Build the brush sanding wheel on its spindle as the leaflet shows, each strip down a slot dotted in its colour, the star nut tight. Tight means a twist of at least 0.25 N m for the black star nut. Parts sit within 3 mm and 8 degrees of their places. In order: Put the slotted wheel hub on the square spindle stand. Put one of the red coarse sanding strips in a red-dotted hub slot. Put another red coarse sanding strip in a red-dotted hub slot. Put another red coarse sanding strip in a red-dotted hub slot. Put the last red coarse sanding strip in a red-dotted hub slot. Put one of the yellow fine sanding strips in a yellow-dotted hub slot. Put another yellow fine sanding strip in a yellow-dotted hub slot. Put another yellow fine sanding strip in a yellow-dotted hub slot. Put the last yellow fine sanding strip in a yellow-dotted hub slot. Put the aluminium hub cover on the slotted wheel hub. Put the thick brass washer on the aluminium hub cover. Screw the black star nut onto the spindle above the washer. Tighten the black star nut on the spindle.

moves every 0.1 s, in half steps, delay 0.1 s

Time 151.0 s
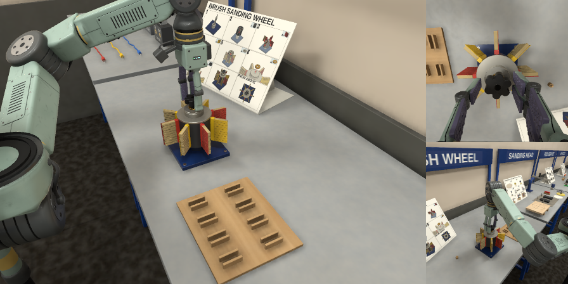C537 R490594425500600500452500587056e406563417

R500500498500390500500
R500500500500388500500e495484491
R500500500500390500500e498496498
R500500500500390500500e500504502
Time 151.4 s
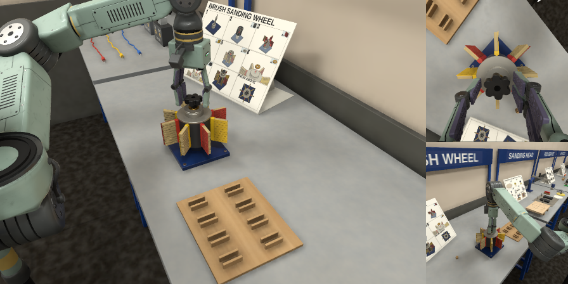C537 R490594425500600500404500527056e404556414

R500500500500390500500e500502502
R500500500500390500500e500502502
R500500500500390500500e500500500
R500500500500390500500e498498498
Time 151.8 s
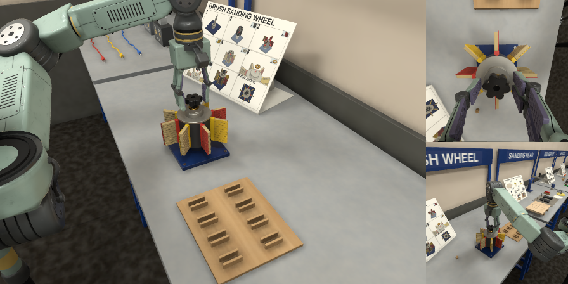C537 R490594425500600500414500449056e404556414

R500500500500390500500e502502500
R500500500500388500500e502500500
R500500500500390500500e502504502
R500500500500390500500e500498500
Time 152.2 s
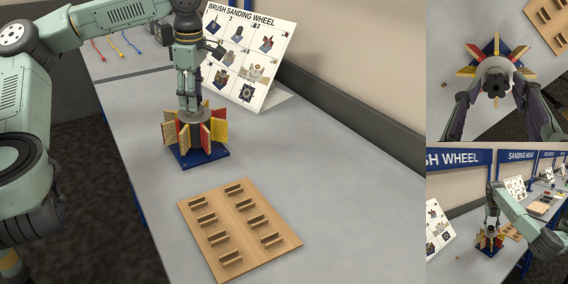C537 R490594425500600500478500403056e404556414

R500500500500390500500e500500500
R500500500500386500500e500496498
R500502500500390500500e502502500
R500500500500390500500e502502502
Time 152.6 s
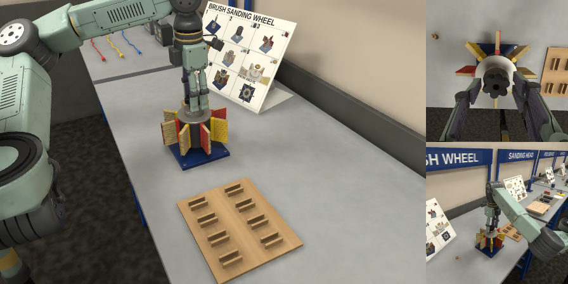C537 R490594425500600500555500416056e404556414

R500500500500390500500e501506504
R500500500500390500500e500498500
R500502500500390500500e500500500
R500500502500388500500e500496498
